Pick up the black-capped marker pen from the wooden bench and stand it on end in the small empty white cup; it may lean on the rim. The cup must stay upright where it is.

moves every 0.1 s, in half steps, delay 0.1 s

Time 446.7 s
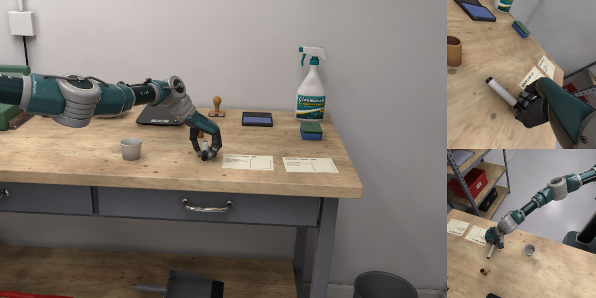C522 R490639585500600500598500519013t516532624i521561625m503559625r488557622l472557609e419579510

R484418484474474484500r500497499
R472410478466468480500
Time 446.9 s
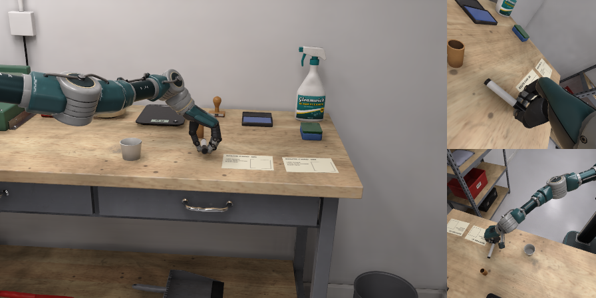C522 R490633584504600495597498524012t517532624i522560625m504558625r488556622l472556609e420577508

R458416473464468481500e525466464
R444426469462466481500
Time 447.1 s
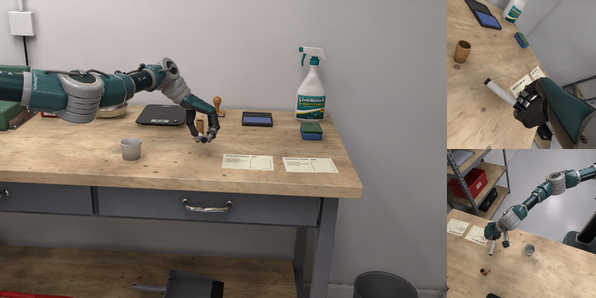C522 R488624582512598484594495535012t517532624i522560625m504558625r487556622l472556609e423574504

R434434465462466481500
R424444467464466481500
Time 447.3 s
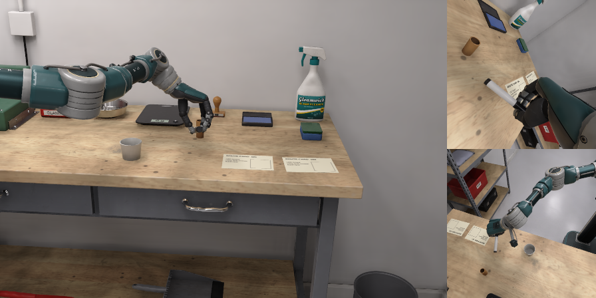C522 R483617579521594474589493546012t517532624i522560625m504558625r487556622l472556609e426570499

R420454469464466481500t499521493i498486495
R416462473462466481500
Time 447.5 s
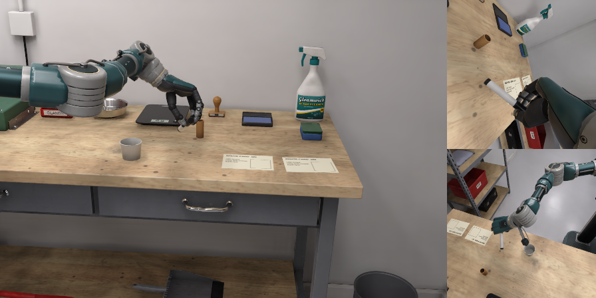C522 R477610575531588465582493557012t517532624i522560625m504558625r487556622l472556609e428568494

R416468477462466481500
R418476485462468481500
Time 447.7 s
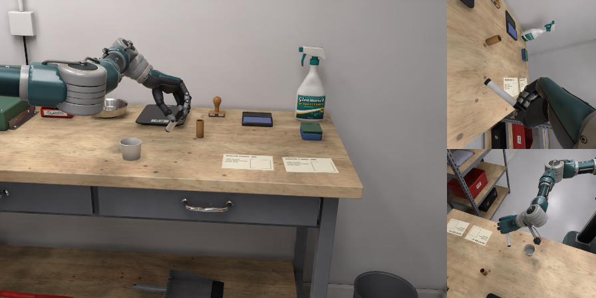C522 R469606572542581459574496567012t516532624i521560625m504558625r487556622l472556609e429566491

R422486493462468481500
R432494503466470480500
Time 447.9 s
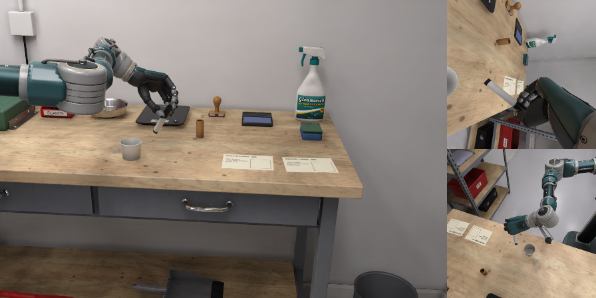C522 R463604571550574456568498573012t516532624i521560625m504558625r487556622l472556609e429566491

R446500509470472484500
R462504513478480488500
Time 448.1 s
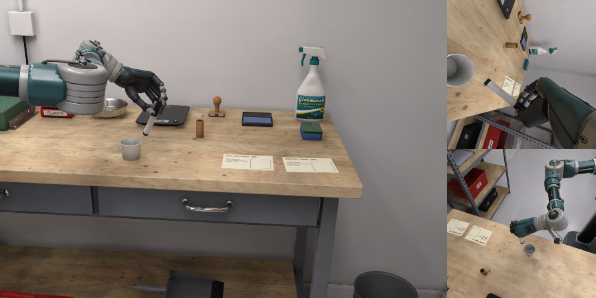C522 R456603570560564453559504580012t516532624i521560625m504558625r487556622l472556609e429567492

R474506510484486492500
R484506506490492496500m500495498r501496498
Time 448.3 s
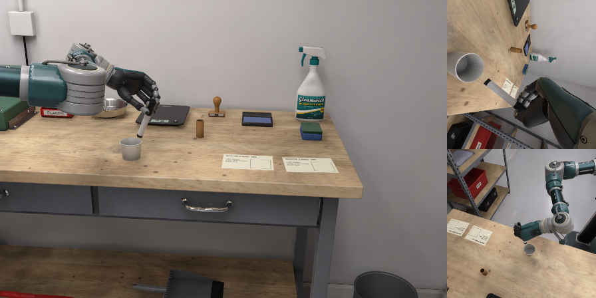C522 R451603572569555453551510585012t516532624i521560625m504558625r487556622l472556609e428568494

R492502502496496498500
hold
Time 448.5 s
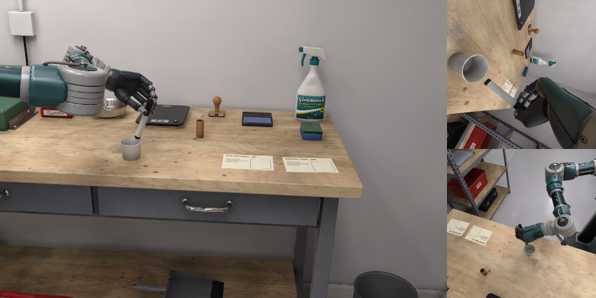C522 R450603573571552453549512587012t516532624i521560625m504558625r487556622l472556609e427569495

hold
Rt499521492r500498499
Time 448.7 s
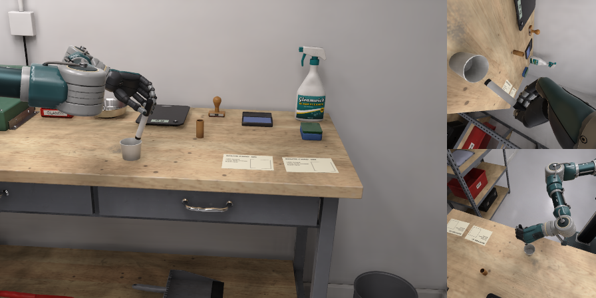C522 R450603573572552453548512587012t516532624i521560625m504558625r488556621l472556609e427569495

hold
hold
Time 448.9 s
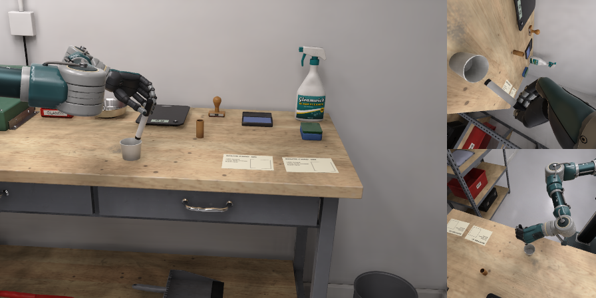C522 R450603573572552453548512587012t516532624i521560625m504558625r488556621l472556609e427569495

hold
R500500498
hold
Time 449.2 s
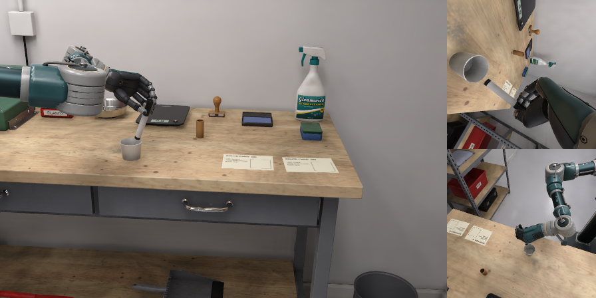C522 R450603573571552453548512587012t515532624i521560625m504558625r487556621l472556609e427569495

hold
hold
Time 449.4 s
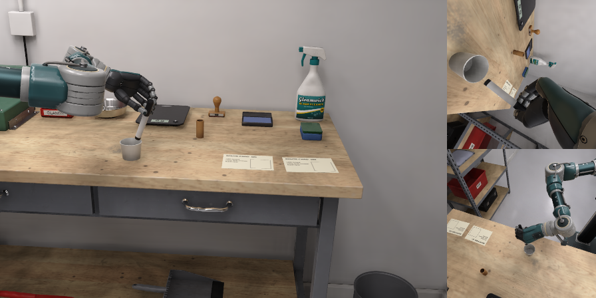C522 R450604573571552453548512587012t515532624i521560625m504558625r487556621l472556609e427569495

R486512506
R476526514
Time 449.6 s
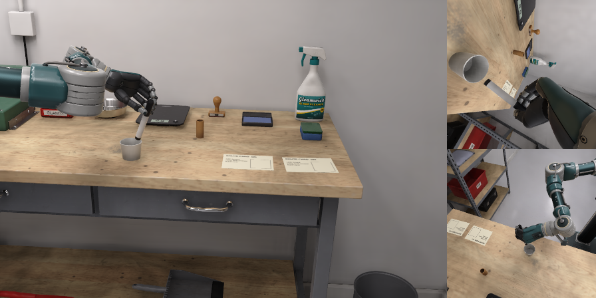C522 R450604573571552453548512587012t515532624i521560625m504558625r487556621l472556609e427569495

R472538518
R476538514
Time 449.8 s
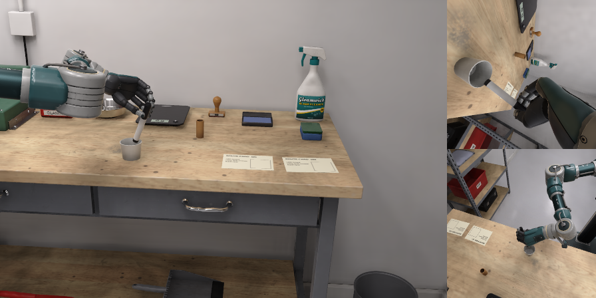C522 R447607575571552453548512587012t515532624i521560625m504558625r487556621l472556609e426570497

R478540510
R478540508
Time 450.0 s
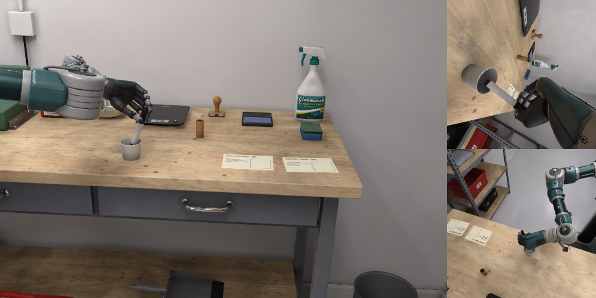C522 R445611577571552453548512587012t515532624i521560625m504558625r487556621l472556609e425572499

R482532506e492510514
R486522504
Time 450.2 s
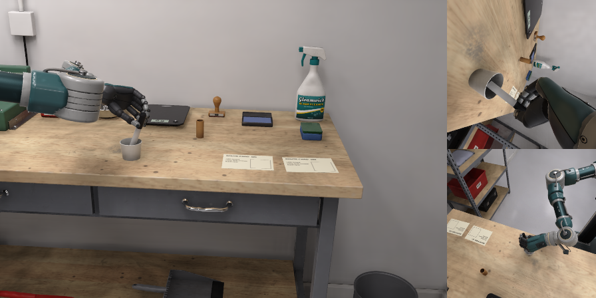C522 R443616577571552453548512587012t515532624i521560625m504558625r487556621l472556609e424574501

R492510502
R492506500
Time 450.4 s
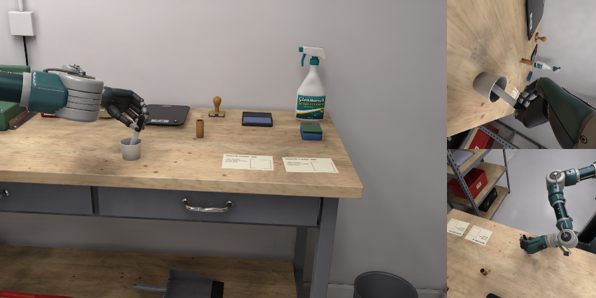C522 R442617578571552453548512587012t515532624i521560625m504558625r487556621l472556609e424575502

hold
hold
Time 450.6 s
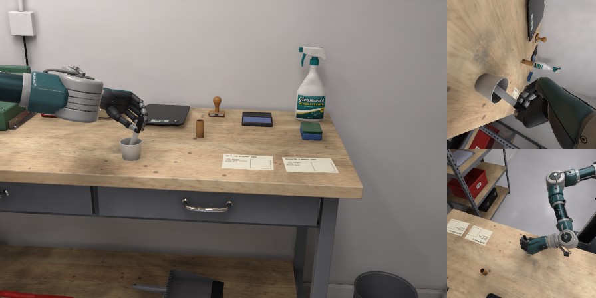C522 R442618578571552453548512587012t515532624i521560625m504558625r487556621l472556609e423575502

hold
Rt499510497i500493498m500498499r500498499
R496496500t501500500i500499500m500499500r500499500
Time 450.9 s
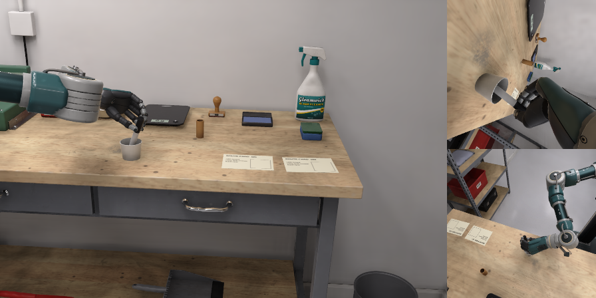C522 R442618578571552453548512587012t515532624i521560625m504558625r487556621l472556609e423575503

Rt500499500i500501500m500501500r500501500l500501500
R492494502t500499500i500502500m500502500r500502500l500502500
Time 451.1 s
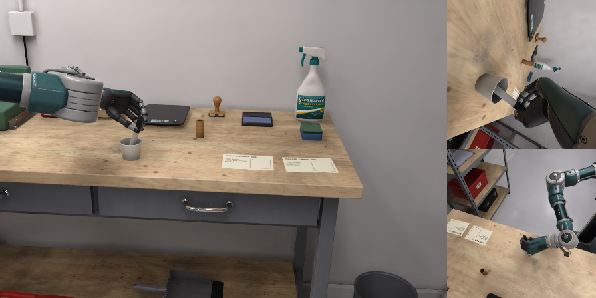C522 R442618578571552453548512587014t516530624i521561626m504559625r487556621l472556609e423575503

R488488504t499499500i500502500m500503500r500503500l500503500
R482480508t499498500i500503500m500503500r500504500l500504500
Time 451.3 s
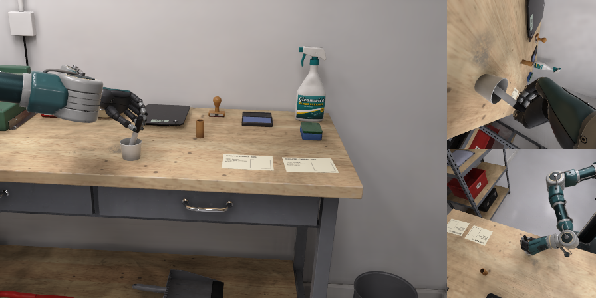C522 R441618579571552453548512587016t516530624i521562626m504559625r487557621l472557609e423575503

R474464514t499492500i500508500m500510500r500513500l498512500
R464448521t500488500i500513500m500514500l498517500
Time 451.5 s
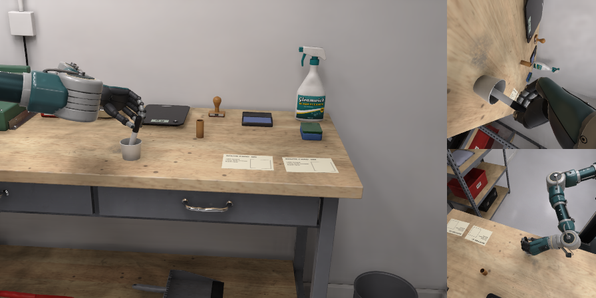C522 R440615580571552453548512587019t515528624i521564626m504562625r487560621l472560609e423575504

R458430525t500484500i500517500m500516500r500515500l500517501
R460420523t500483500i500518500m500518500r500517500l501521500
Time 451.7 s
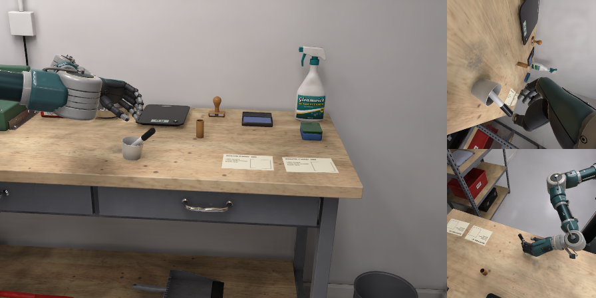C522 R436610582571552453548512587036t515521624i521572626m504571625r487569621l470571609e422575507

R468418518t500487500m500514500r500515501
R474426512r500512500l502509499
